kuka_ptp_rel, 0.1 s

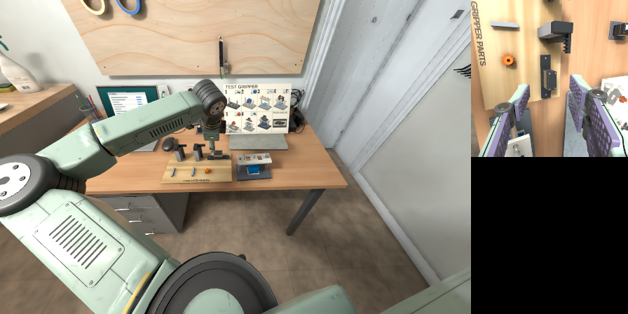R joints -51 103 76 119 94 86 -145, 721 -85 150, 40 -2 -92, 88 -26 39, 50. Torso joints 562. Base. Camera 233 -24 554, 67 -21 -71, -30 -95 0

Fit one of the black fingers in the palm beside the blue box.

PTP_REL {A1 -2.93, A2 -1.03, A3 0.34, A4 1.19, A5 3.50, A6 -2.23, A7 1.33}
